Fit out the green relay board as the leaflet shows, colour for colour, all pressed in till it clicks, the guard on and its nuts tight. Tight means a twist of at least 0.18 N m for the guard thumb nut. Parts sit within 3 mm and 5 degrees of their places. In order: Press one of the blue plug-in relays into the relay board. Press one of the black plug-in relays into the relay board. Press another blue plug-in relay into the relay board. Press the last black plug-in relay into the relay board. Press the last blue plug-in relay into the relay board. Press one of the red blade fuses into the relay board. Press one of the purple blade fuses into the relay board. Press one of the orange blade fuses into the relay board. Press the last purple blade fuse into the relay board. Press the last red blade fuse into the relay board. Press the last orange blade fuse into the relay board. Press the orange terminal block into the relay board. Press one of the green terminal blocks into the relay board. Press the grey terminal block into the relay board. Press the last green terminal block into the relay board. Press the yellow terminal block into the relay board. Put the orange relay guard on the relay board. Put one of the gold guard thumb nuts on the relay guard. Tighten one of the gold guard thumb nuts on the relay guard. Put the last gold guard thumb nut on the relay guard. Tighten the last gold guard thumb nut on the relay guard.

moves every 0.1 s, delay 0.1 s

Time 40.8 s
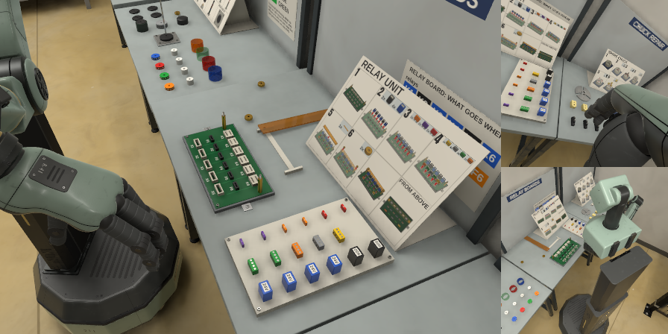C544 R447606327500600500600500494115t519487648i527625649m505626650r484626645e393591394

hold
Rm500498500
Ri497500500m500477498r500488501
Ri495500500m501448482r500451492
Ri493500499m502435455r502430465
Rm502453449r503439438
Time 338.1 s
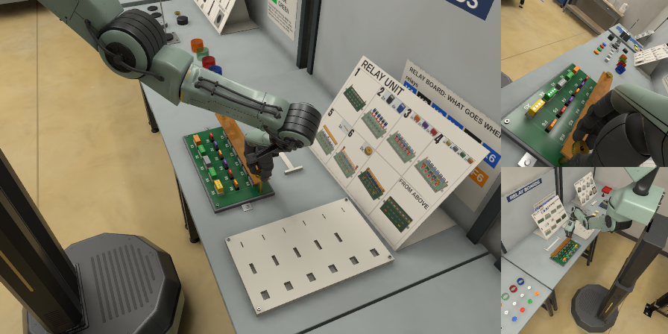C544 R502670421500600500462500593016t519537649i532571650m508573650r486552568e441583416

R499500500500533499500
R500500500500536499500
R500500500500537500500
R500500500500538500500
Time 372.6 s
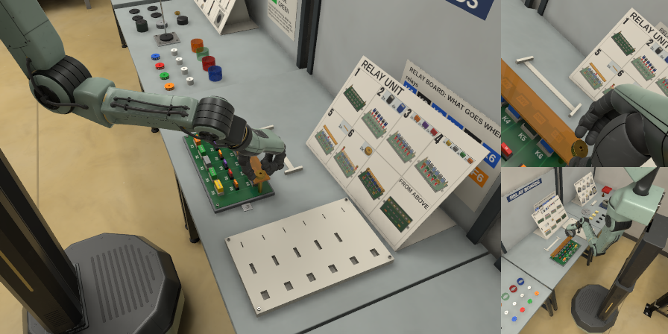C544 R502670421501600500584500554027t520533648i531579650m508580649r486548580e397609427

R501500499500464501500
R501499500500464501500
R500500500500463501500
R500500500500463501500
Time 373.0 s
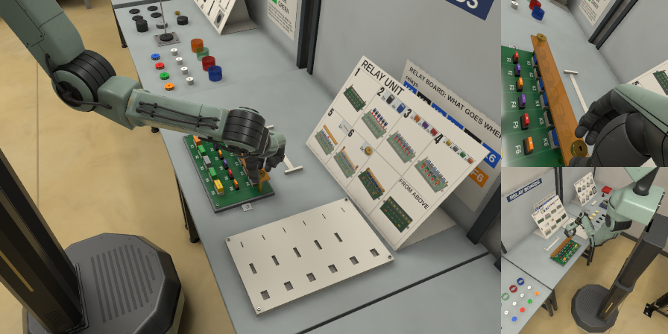C544 R502670421501600499536500593027t520533648i531579650m508580649r486548580e413603420

R500499500500464501500
R501499500500464501500
R500499500500466502500
R500499500499469502500
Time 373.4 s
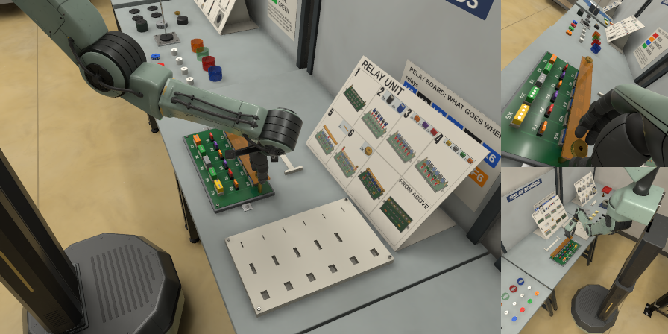C544 R503670421502600500487500599027t520533648i531579650m508580649r486548580e431592416

R500499501499477501500
hold
R499499500
R499499499500500500500
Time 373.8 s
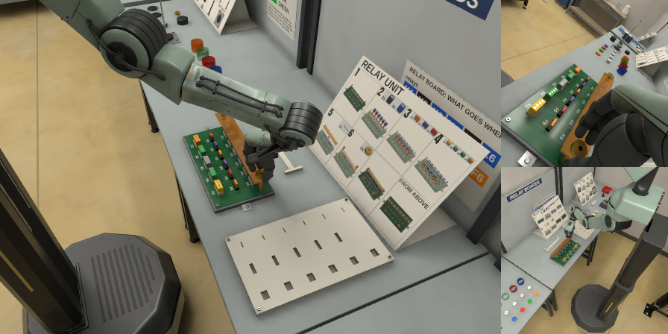C544 R503670421500600500456500590027t520533648i531579650m508580649r486548580e443581416

hold
hold
R500502501t500503500i500498500m500497500
R500503501500501500500t500504500i500496500m500496500
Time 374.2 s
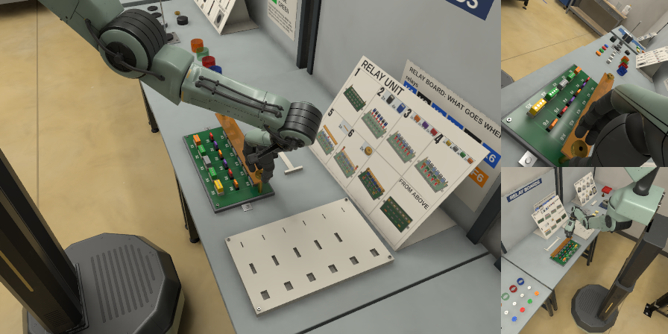C544 R503670421500600500456500590027t520533648i531579650m508580649r486548580e443581416

R500502500500502500500t500504500
R500500499500505500500t500499500i500496500m500496500
R499500500500514500500i500496500m500496500
R499500500500522500500t500501500i499500500m499500500
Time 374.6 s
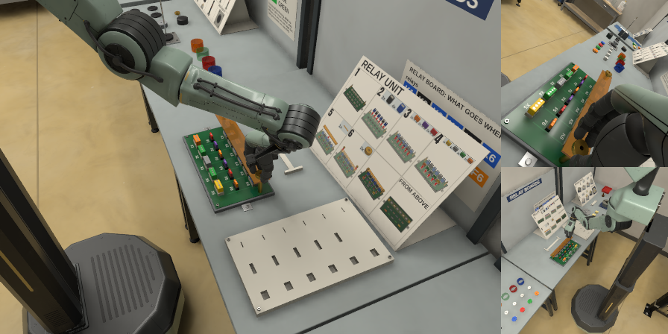C544 R503671421500600500460500591021t520536649i531576650m508576650r486548580e442582416

R500500500500528500500t500507499i499498499m499499499r500500499
R500500499500533500500t501513497i499496498m499496498r500500496
R499501500500536499500t502515496i499494498m500494497
R499501500500537499500i499494498r500500496
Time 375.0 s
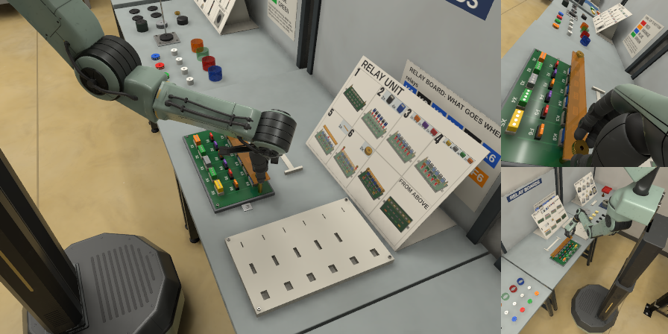C544 R502671421500600500507500600018t519538648i531575649m508575649r486548577e428594416

R499500501500537499500i499493498m500493498r500500497
R499500501500537500500m500494498r500500497
R499500501500537500500r500501497
R499500501500536499500r500501497
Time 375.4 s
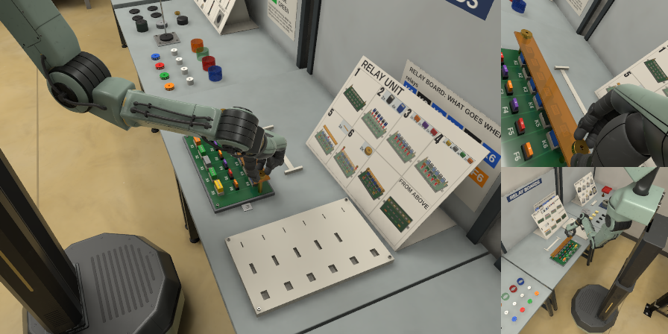C544 R502671421499600500560501580017t519538648i531574649m508575649r486548573e410605421

R499500501500534499500
R500500501499533499500r500501497
R500500501499532499500
R500500501500529499500
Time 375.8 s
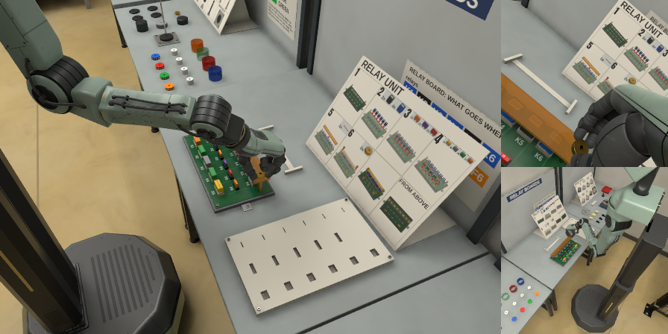C544 R502671421499600500592501539017t519538648i531574649m508574649r486550570e395610428

R500500501500527499500r500501498
R500500501499526500500
R500500501499526500500
R500500501499526500500
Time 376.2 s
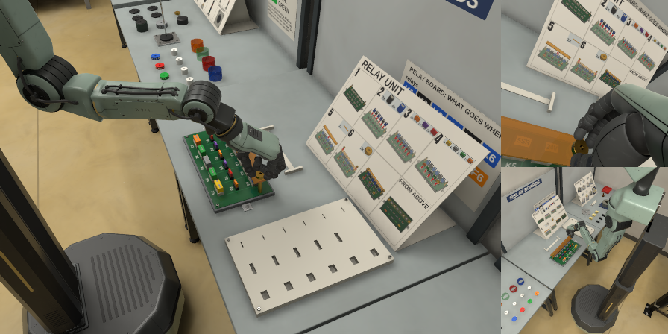C544 R502671421500600501600500503017t519538648i531574649m508574649r486551568e388612432

R500500501499525500500
R500500501499525500500
R500500501499526500500
R500500500499526500500
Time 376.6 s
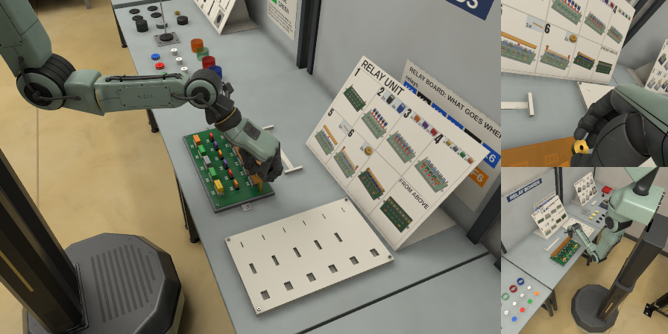C544 R502671421500600500593500464017t519538648i531574649m508574649r486551567e386612434

R501500500500527500500
R501500501500529500500
R501500501499531501500
R501500500499533501500
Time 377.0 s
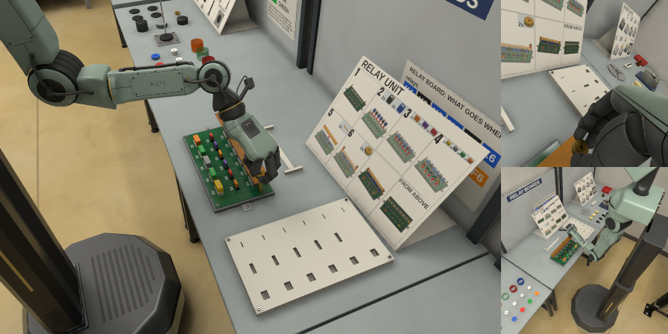C544 R502671422501600501570500429017t519538648i531574649m508574649r486551567e391611436

R501500500500535501500
R501500500500536501500
R501500500500537501500
R501500500500537501500
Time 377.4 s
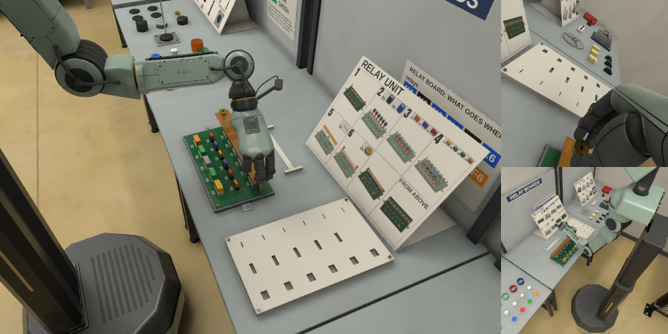C544 R502671422501600500517500401017t519538648i531574649m508574649r486551567e405607439

R501500500500537501500
R501499500500537501500
R501499499500537501500
R501500499501536501500
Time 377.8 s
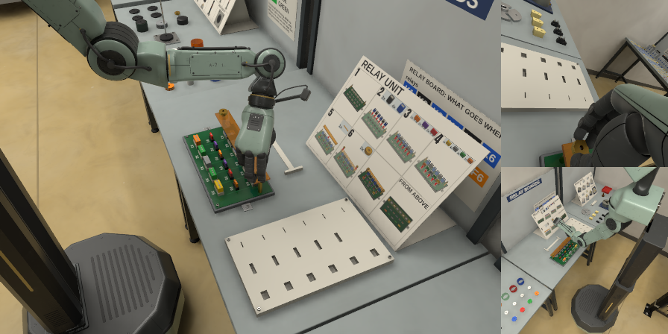C544 R502671422501600499467500406017t519538648i531574649m508574649r486551567e424598442

R500499499501533501500
R500499499501529501500
R500499499501527501500
R500499499501519501500
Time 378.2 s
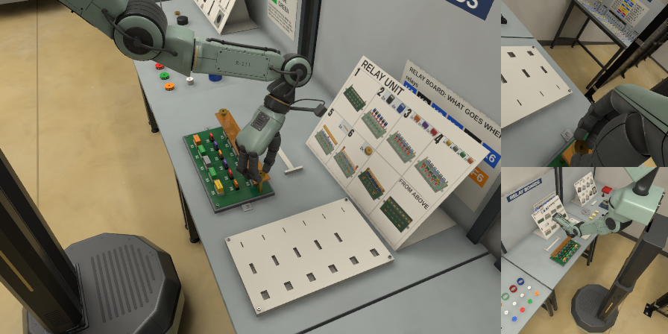C544 R503671422501600499426500433017t519538648i531574649m508574649r486551567e441586440

hold
Rt503514496r500501500
R499499500
hold
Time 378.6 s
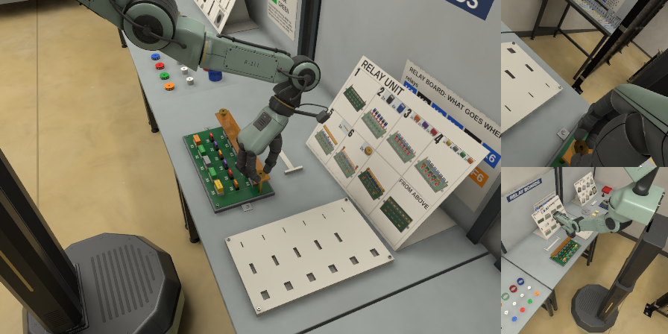C544 R503671422501600499415500447017t519538648i531574649m508574649r486551567e447579439

Rt503513496m500496498
Rt501506498i499497499m500498499
R500500499501499500500t499500500i500501500m500501500
R500499499501496500500t500499500
R500497500500493500500i500501500m500501500
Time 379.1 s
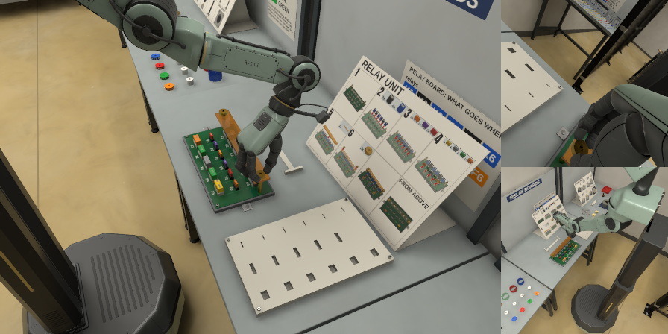C544 R503671422500600500416500446018t519537648i531574649m508575649r486552567e447580439

R500498501500486500500t501500500i500501500m500501500
R500499501500477500500t500499500i500502500m500502500
R499500500500471500500t500498500i500502500m500503500
R499501501500467500500i500502500m500502500
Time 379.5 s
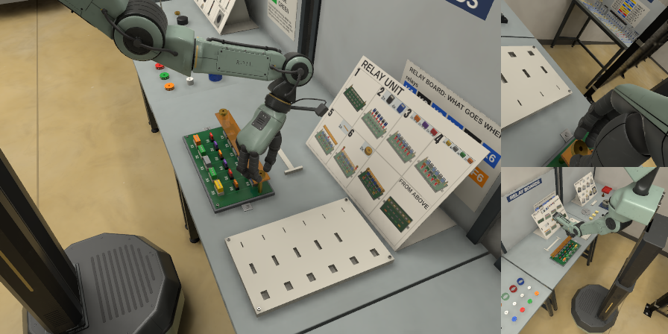C544 R503670421500600500430500429021t520536648i531576649m508576649r486552567e439587440

R499501500499464500500t500498500i500502500r500498505
R499500500499462500500m500501500r500499506
R499501501500462499500r500499506
R499501500500462499500t500499500i500501500r500499506
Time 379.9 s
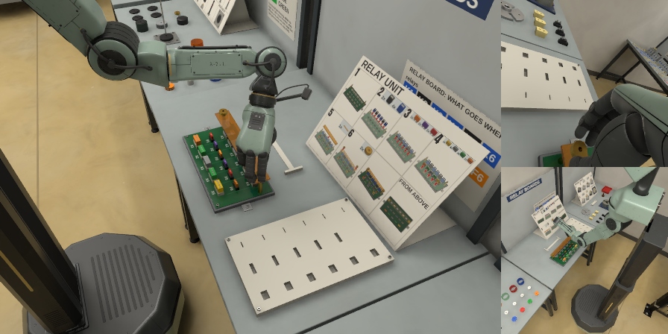C544 R503670422499600500476500403026t519534648i531578649m508579649r486550571e422600441

R499501500500461499500r500499505
R500500500500461499500r500498505
R500500500500462499500r500499503
R499501500500464499500
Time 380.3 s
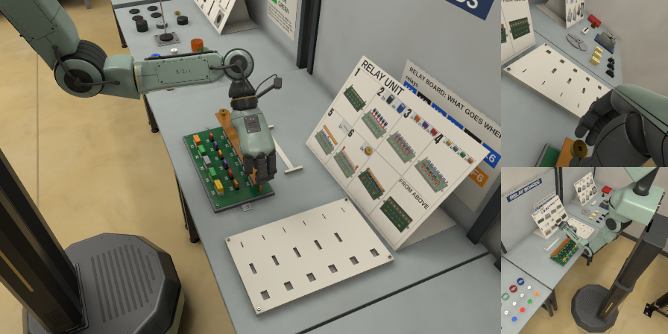C544 R502670422499600500535500406027t519533648i531579649m508579649r486549578e403608439

R499501500500466499500
R500500500500469499500
R500500499500471499500
R500501499501472499500
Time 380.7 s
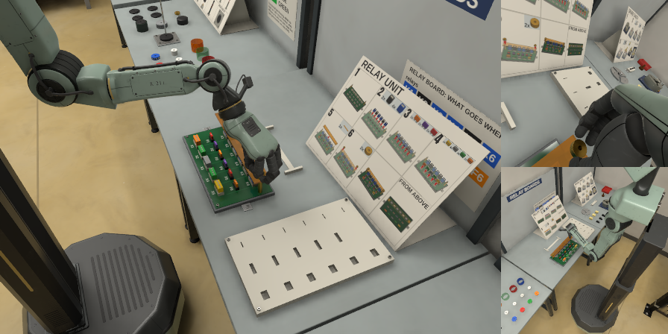C544 R502670422499600499577500436027t519533648i531579649m508579649r486548580e390611435

R501501500501473499500
R500500500500474499500
R500500499500475500500
R500500499501475500500
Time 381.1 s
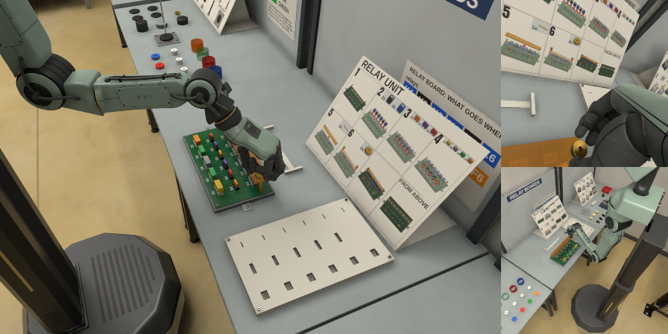C544 R502670421500600499596500473027t519533648i531579649m508579649r486548580e386612434

R501500500501475500500
R501500500501474500500
R500500500501473500500
R500500499500473500500
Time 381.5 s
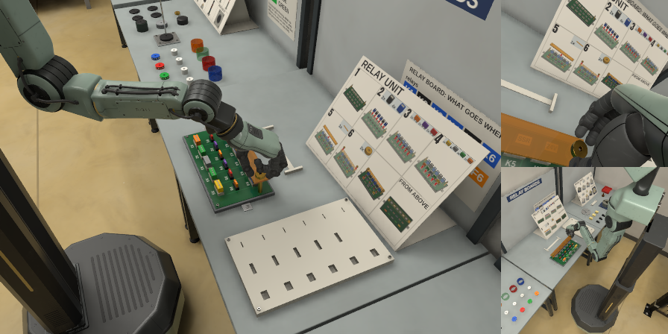C544 R502670421500600499600500507027t519533648i531579649m508579649r486548580e389611431

R500500499500472500500
R500500499501469500500
R501501499501467501500
R501500500500465501500
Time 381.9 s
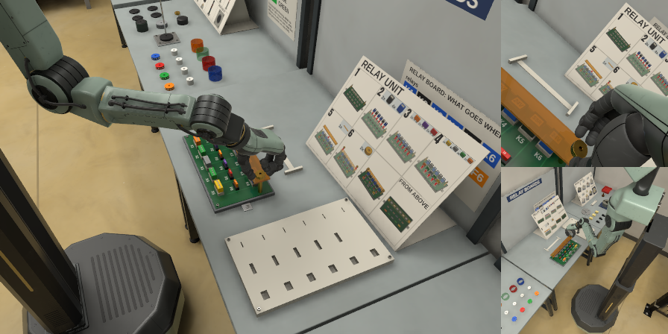C544 R502670421501600499584500554027t519533648i531579649m508579649r486548580e397609427

R501500500500463501500
R500500500500462501500
R500499499500461501500
R500499499500461501500
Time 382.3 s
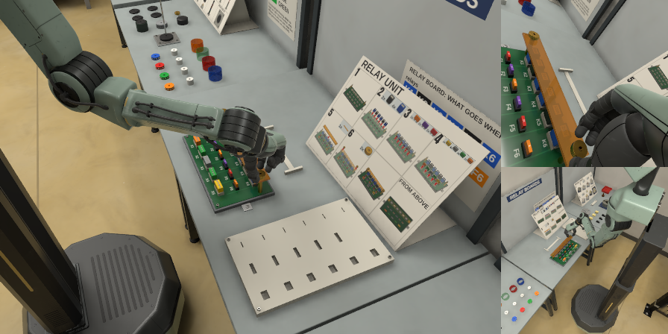C544 R502670421501600499542500591027t519533648i531579649m508579649r486548580e413603420

R501500500500462502500
R500500501500465502500
R500499500500468501500
R500499500499474501500
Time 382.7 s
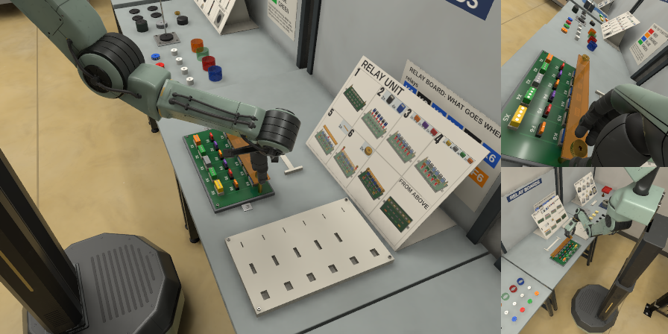C544 R503670421501600500492500600027t519533648i531579649m508579649r486548580e432591416

R500498501499486501500
hold
hold
R499500500
